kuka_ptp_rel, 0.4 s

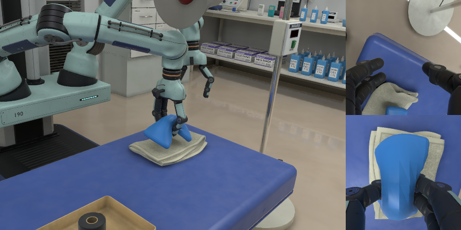R joints -14 71 38 59 -82 94 -153, 657 117 89, -1 0 -100, -100 1 1, 9, tips 0 -28 177, 15 3 178, -15 4 179. L joints 27 19 17 111 -47 47 -147, 560 379 135, 19 -1 -98, 81 57 15, 70, tips 0 47 176, 15 -45 178, -15 -45 178. Torso joints 153. Camera 1395 -731 569, -60 71 -36, 74 66 7

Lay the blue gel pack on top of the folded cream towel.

R: PTP_REL {A1 0.69, A2 1.61, A3 -0.45, A4 0.84, A5 0.00, A6 -2.71, A7 1.73}
R: GRIP(0.0)
L: GRIP(69.4)
